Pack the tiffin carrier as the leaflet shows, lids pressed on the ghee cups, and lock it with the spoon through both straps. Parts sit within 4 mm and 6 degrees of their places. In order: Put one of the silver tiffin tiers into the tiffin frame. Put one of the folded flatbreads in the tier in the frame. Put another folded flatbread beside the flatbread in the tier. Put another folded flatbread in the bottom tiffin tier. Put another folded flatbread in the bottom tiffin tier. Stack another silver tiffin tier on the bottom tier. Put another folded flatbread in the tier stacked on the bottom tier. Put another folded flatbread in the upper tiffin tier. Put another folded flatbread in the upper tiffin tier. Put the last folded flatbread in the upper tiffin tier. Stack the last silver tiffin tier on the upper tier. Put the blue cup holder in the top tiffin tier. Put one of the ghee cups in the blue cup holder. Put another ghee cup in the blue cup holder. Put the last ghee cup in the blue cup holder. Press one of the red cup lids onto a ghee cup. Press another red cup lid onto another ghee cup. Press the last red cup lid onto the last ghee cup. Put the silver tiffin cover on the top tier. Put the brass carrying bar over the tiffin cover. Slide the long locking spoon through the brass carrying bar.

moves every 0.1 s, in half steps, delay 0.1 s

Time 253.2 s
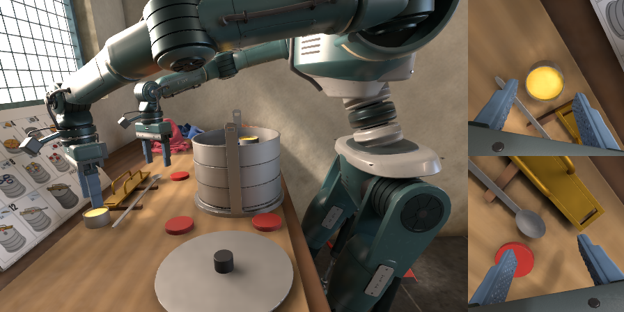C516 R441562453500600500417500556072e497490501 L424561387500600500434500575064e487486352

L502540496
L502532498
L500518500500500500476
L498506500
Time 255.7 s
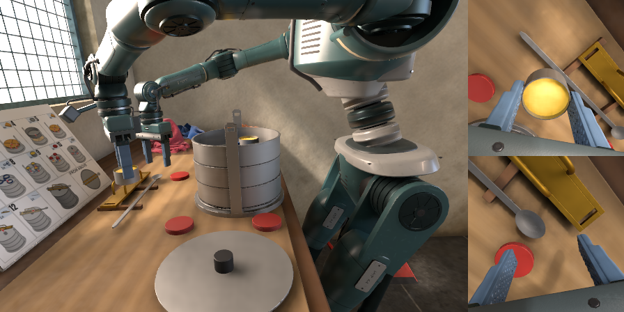C516 R441562453500600500417500556072e497490501 L442548393500600500450500587051e489476338

L500500500
hold
B495501500
B484505500
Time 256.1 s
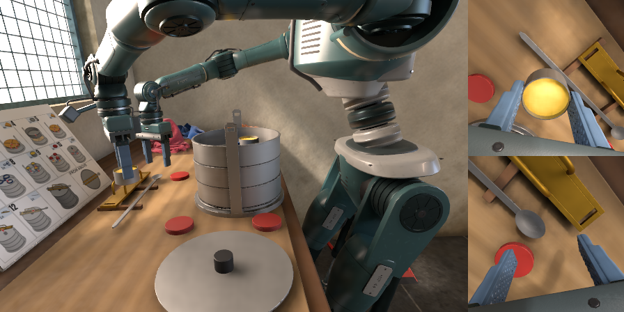C516 R441562453500600500417500556072e497490501 L442548393500600500450500587051e489476338

B469509500
B460512500
B460512500
B471509500
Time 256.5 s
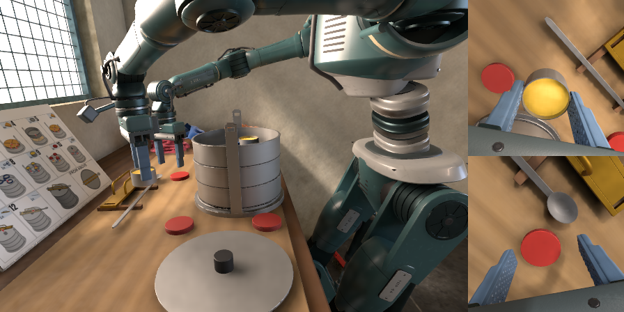C516 R455561449500600500417500556072e508490497 L455548389500600500450500587051e500476334

B487504500
hold
hold
hold
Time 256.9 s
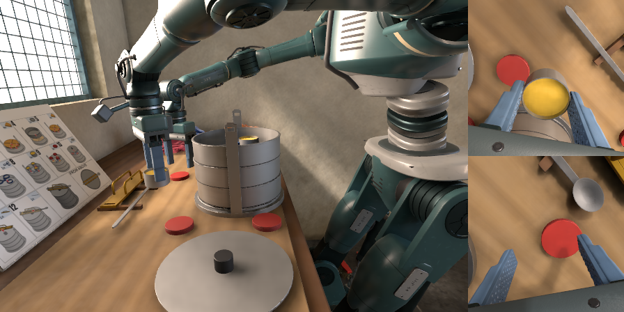C516 R460562447500600500417500556072e516490495 L460548387500600500450500587051e508476331

hold
hold
hold
L506482506500504500500
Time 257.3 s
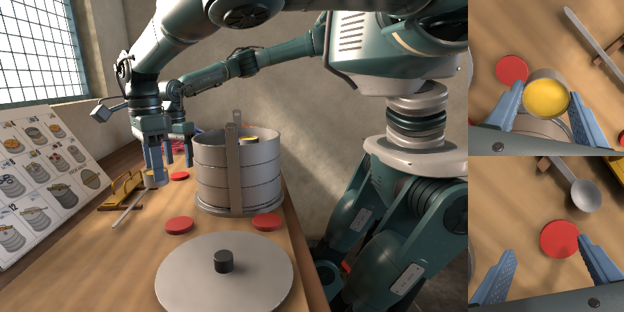C516 R459562447500600500417500556072e515490495 L460548387500600500450500587051e507476332

L515460513500508500500
L523428523500514500500
L534406532500520500500
L546406544500530500500e502450506
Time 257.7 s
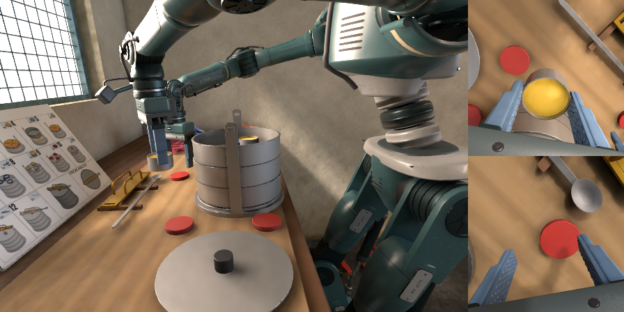C516 R459562447500600500417500556072e515490495 L464537390499600500457499590051e508472331

L561424553500536498500e501456514
L575456564500546498500e497472522
R498500502 L584486572500550500500e494486530
R495494512 L575510566500544500500
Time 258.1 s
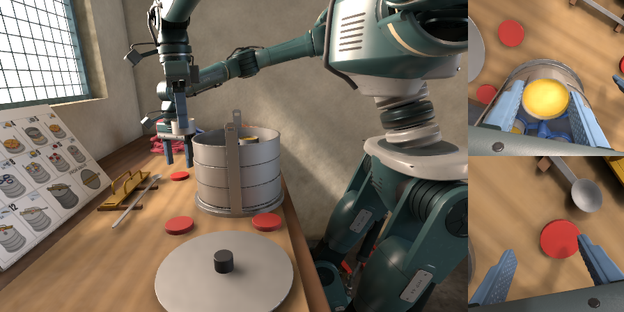C516 R460562447500600500417500556072e515490495 L477524402500600500485500599051e508463333

R491492522 L557524553500534498500
R491496526 L532532530500520498500
R491502522 L511532513500508500500
R495508510 L502524502
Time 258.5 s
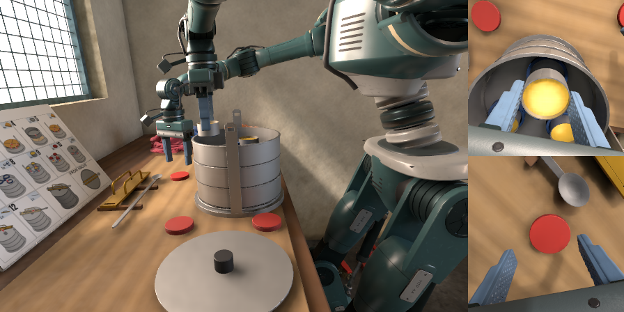C516 R458561451500600500417500556072e516489496 L487529411500600500506500600051e506465340

R498510500 L500514500
R500508498 L500506500
L500502500
hold
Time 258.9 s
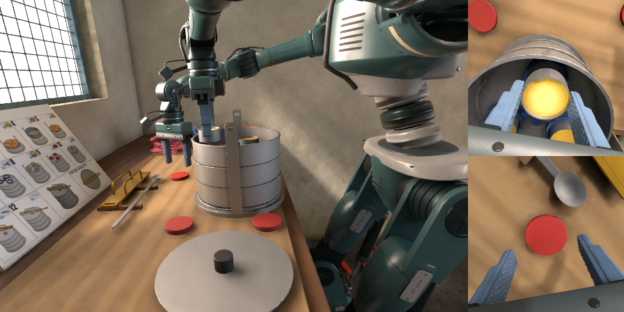C516 R457562452500600500417500556072e516490496 L488532412500600500506500600051e506467340

hold
hold
hold
R498500500
L498498500
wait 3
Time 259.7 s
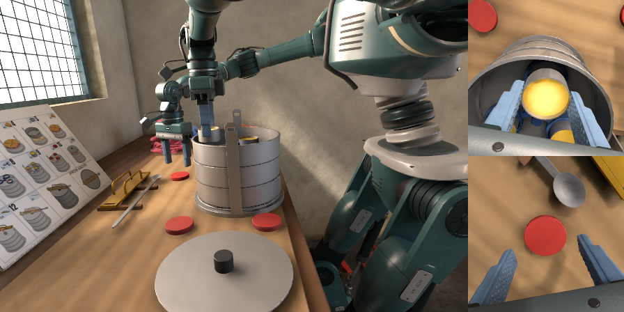C516 R457562452500600500417500556072e516490496 L487532412500600500506500600051e506467340

R500512500 L502508502
R498528498 L502518502
R500542498 L502528502
R500546498 L502530502
R502536500 L504528502
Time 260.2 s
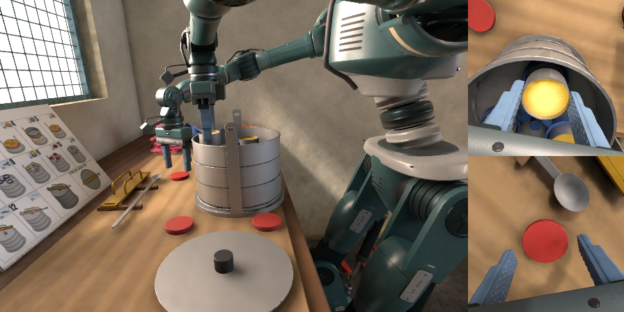C516 R457567452500600500417500556072e516493494 L488535412500600500506500600051e506468340

R500518500500500500473 L502524500
R500506502 L502520500
L500516500
L500510500
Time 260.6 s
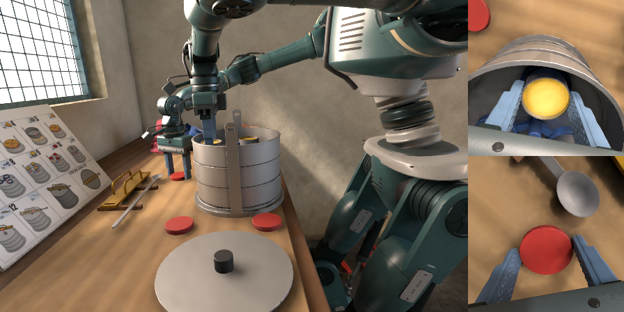C516 R457572452500600500417500556059e516495493 L488541412500600500506500600051e505471341

L500506500
hold
L500504500500500500514
R500494500 L500504500500500500509
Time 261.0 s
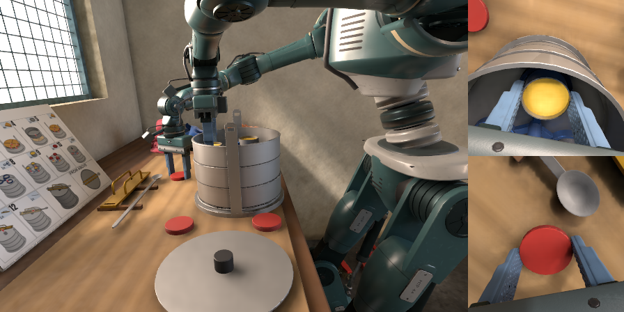C516 R457572452500600500417500556058e516495493 L488542412500600500506500600051e505472341

R500486500
R498466500
R498446500
R500428500
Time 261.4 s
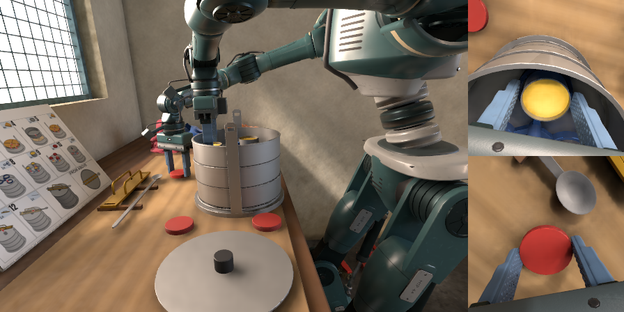C516 R457569452500600500417500556058e516494494 L488542412500600500506500600060e505472341

R504422500
R504436500
R502456500
R500480500
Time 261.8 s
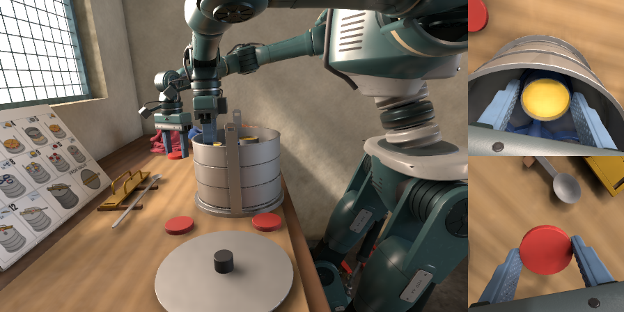C516 R457554452500600500417500556058e516486498 L488542412500600500506500600060e505472341

hold
R500500500
hold
L500498498
L500488498e500488502
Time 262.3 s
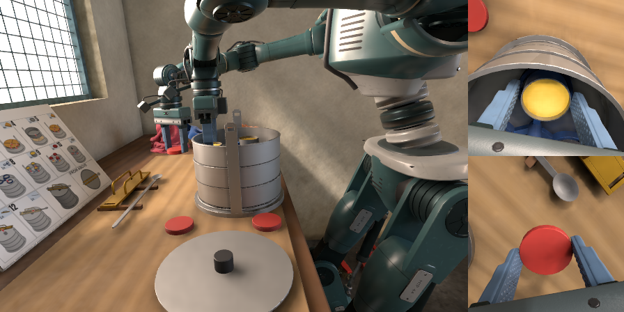C516 R457551452500600500417500556058e516485498 L488542412500600500506500600060e505472341

L498478500e502480498
L498462498
R502498498 L496450494
R510488494 L481448477500498500500
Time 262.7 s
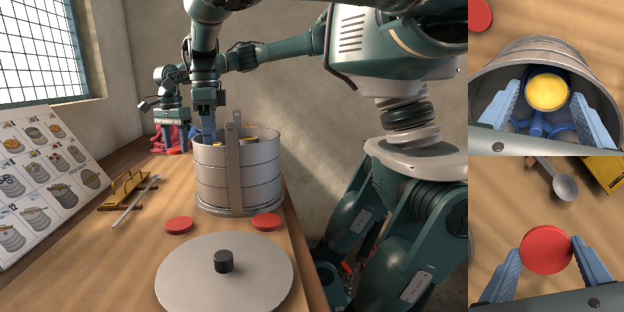C516 R457552452500600500417500556058e516485498 L488536412500600500506500600060e506469340

R519474487 L466456456500494500500
R537450476 L444476431500490498500
R552430463 L432498417500490498512e514498453
R562420451 L440526413500490500500e514510453
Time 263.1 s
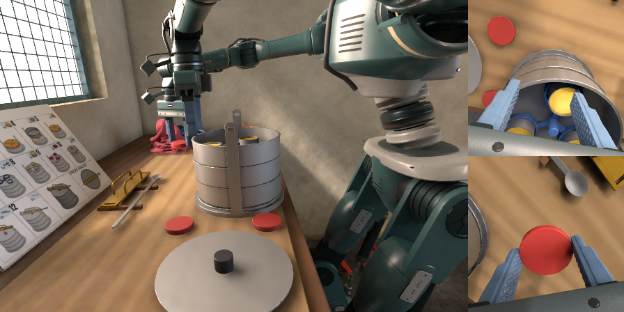C516 R463544448500600500417500556058e516483500 L479529401500600500501500600060e508466334

R567420443 L454550418500492502500
R577434436 L474578427500494500500
R585450432 L489594438500494500500
R595470435 L503600450
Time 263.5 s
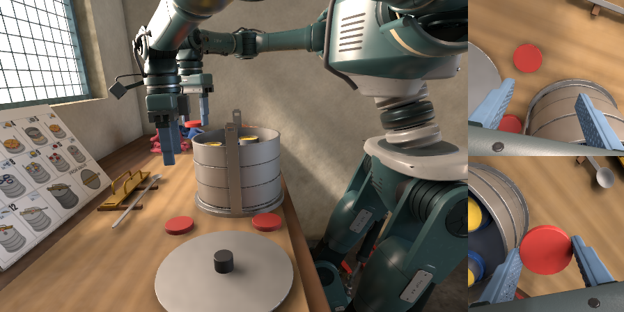C516 R478529436499600500417500556058e516475501 L471541384500600500496500600072e510471324

R603482443 L510594459500496502500e513538475
R608492458 L509574472
R607496473 L505552486
R589506487 L502530496
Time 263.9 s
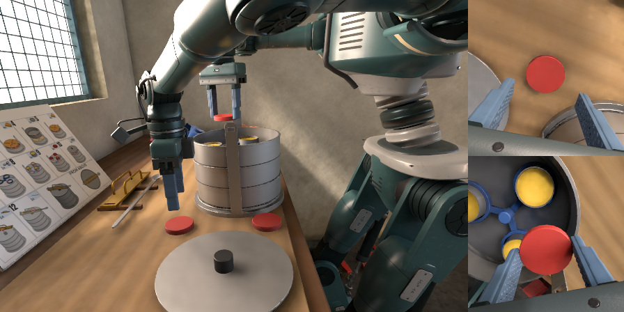C516 R500525425499600500417499556058e515472499 L472559377500600500493499600072e513479319

R566516497 L500516500
R536526502
R514528501e500510500
R502520500e500506500
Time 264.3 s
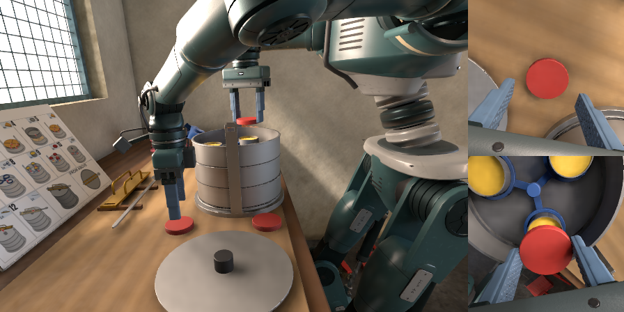C516 R512529424500600500417500556058e516474499 L472562376500600500494500600072e513482319

R500512498e500502498
hold
hold
hold
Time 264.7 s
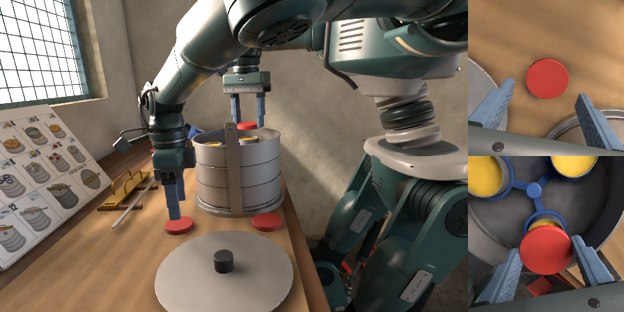C516 R512531424500600500417500556058e516475499 L472562376500600500494500600072e513482319

hold
R498504500 L498516502
R496510498 L498532502
R498522498 L500546502
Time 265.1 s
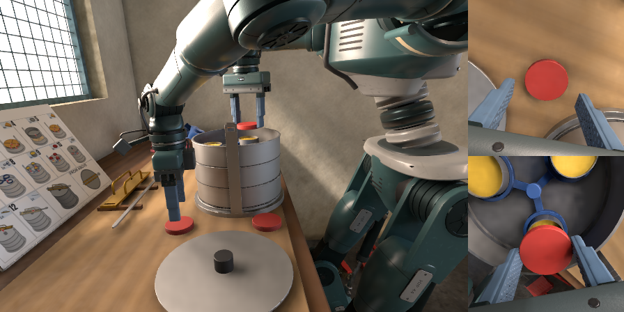C516 R512532424500600500417500556058e516475499 L472564377500600500494499600072e513482319

R498530498 L500548502
R500532500 L500536502
R500526500 L500520500500500500473e496504508
R500522498
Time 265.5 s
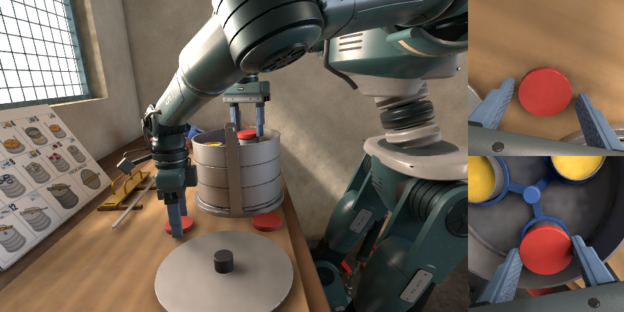C516 R511537424500600500417500556058e515478499 L472573377500600500494500600072e512487322

R498516498
R498510498 L500500500
R498508498
hold
hold
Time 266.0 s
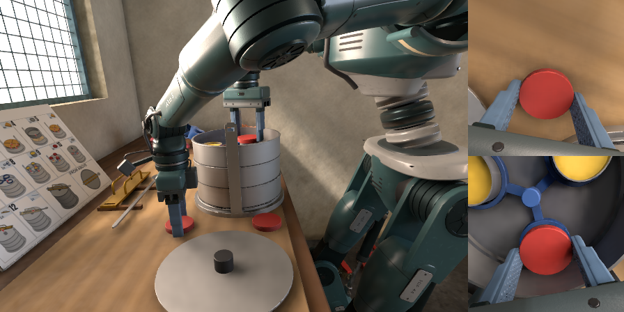C516 R511540423500600500417500556058e515479498 L472573377500600500493500600058e512487322

R498504500 L498494500
R498500500 L500484502
R498490500 L500462502
R498476500 L498440504
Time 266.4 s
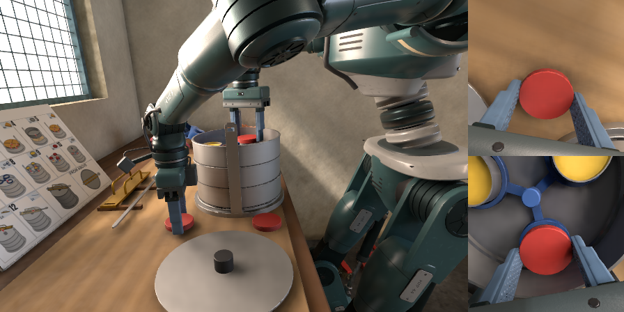C516 R511540423500600500417500556058e515479498 L472571377500600500493500600058e512486322

R498462500 L498422506
R500458502 L502420506
R500466502 L502434506
R500478500 L504454506e498470500
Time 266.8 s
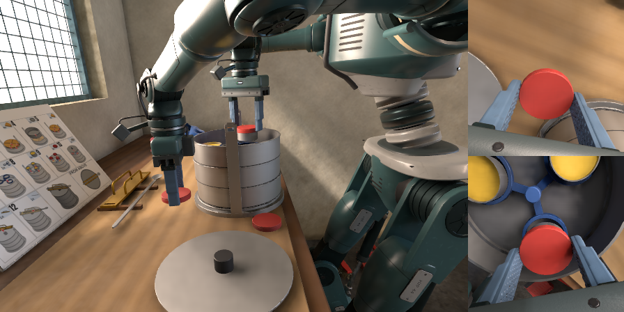C516 R511532424500600500417500556058e515476499 L472555378499600500493499600058e513480319

L502476504e500482500
L500492502
hold
R500500500
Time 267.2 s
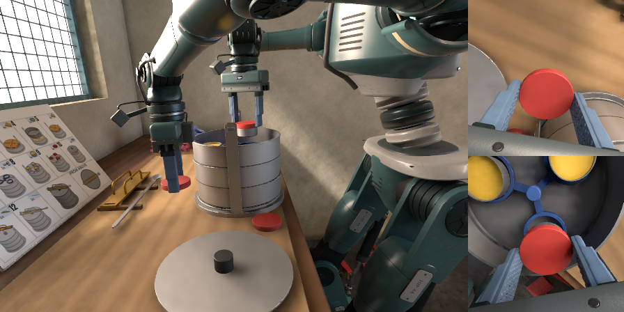C516 R511530423500600500417500556058e515475499 L472551379500600500493500600058e513476319

R500500500
R498506500
R498512500
R500524498
R502532498
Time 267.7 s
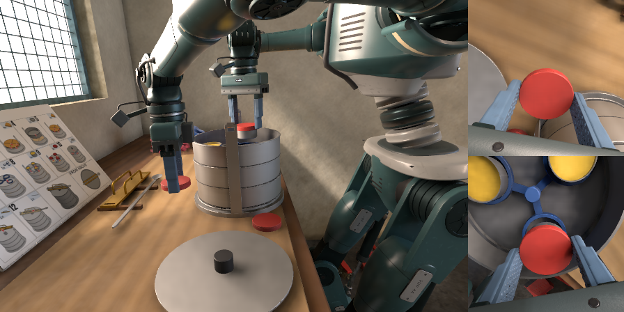C516 R510532423500600500417500556058e515475499 L472551379500600500493500600058e513476319

R502532500
R502526502
R500518500
R500510500
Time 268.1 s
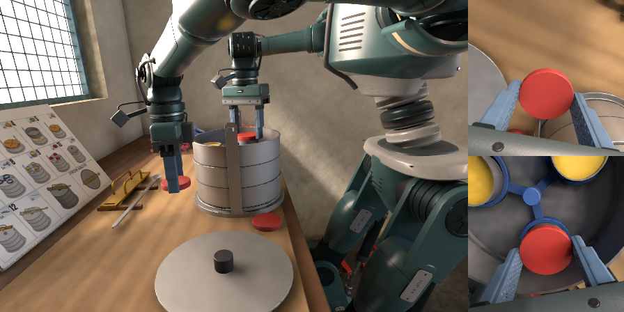C516 R511539423500600500417500556058e515479498 L472551379500600500493500600058e513476319

R500504500
R500502500500500500514
R500500500500500500510
hold
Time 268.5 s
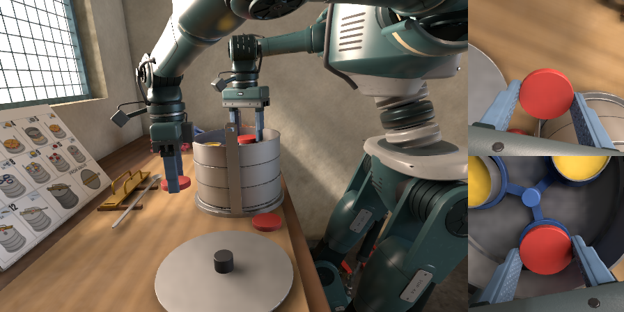C516 R511540423500600500417500556063e515480498 L472551379500600500493500600058e513476319

hold
hold
hold
hold
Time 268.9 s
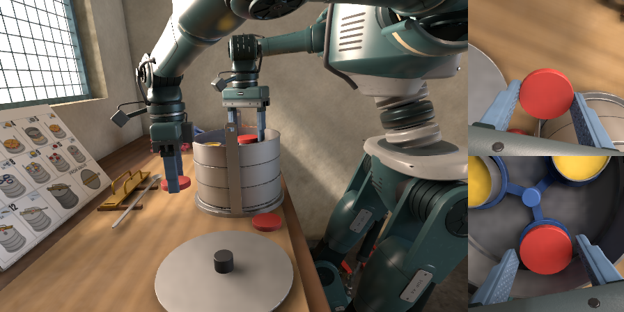C516 R511540423500600500417500556068e515480498 L472551379500600500493500600058e513476319

hold
R500498500
R500490500
R498478500
R494464500
R482452501500498500500
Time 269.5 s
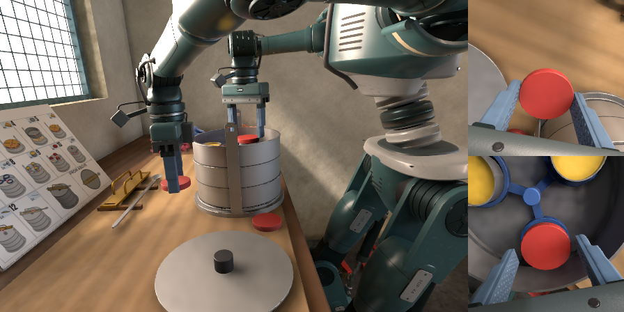C516 R510536423500600500417500556068e515478498 L472551379500600500493500600058e513476319

R452456504500490500500
R422466510500484500460
R401480523500480500460
R390490536500476500463 L500496500
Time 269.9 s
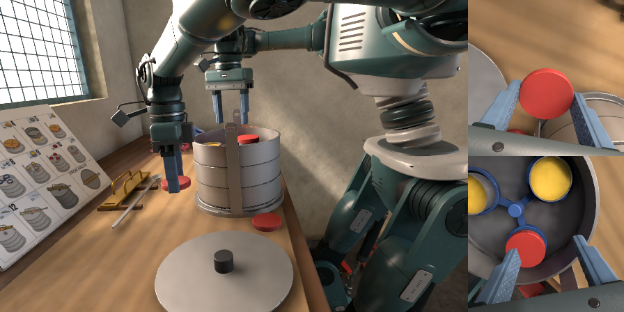C516 R499528425500600500413500549058e515474498 L472551379500600500493500600058e513476319

R390500550500474500500 L502480504
R397508557500472500500 L504458508500502500500
R405524563500474502500 L509426520
R411542565500476502500 L516404533500504500500
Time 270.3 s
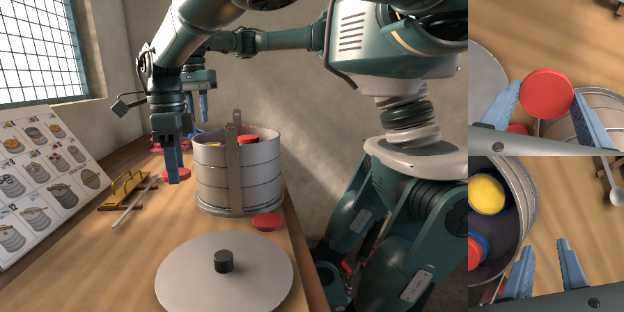C516 R476528435501600500405501531026e516474499 L473545380500600500494499600058e513474319

R419562566500478502500 L529408553498506500500e491450526
R423574568500478502500 L540430572498508498500e486456541
R429576564500480502500 L547454592500510498500
R435570553500482502500 L549474604500512498500
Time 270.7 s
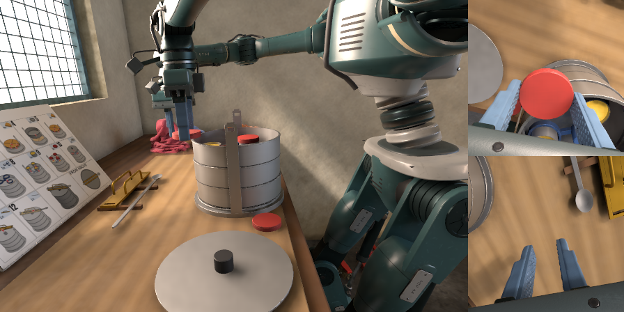C516 R459541450501600500401501515026e516480499 L480527393500600500499500600058e511465324

R448552539500486502500 L545492594500512500500
R463536526502490502500 L534508572502508500500
R481518513 L520522541502504500500e492506530
L509530518
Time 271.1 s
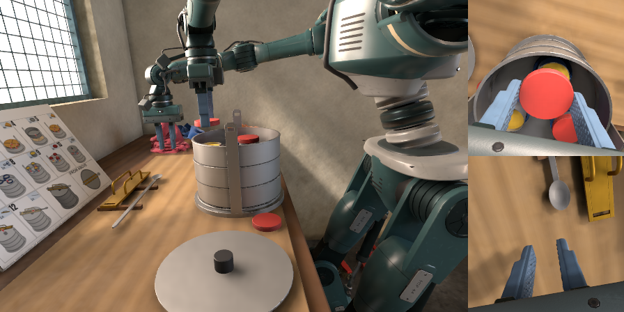C516 R449551457501600500400501506026e514485494 L488526410500600500506500600058e507464337

R498500500500500500500 L500524504
L498516502
hold
hold
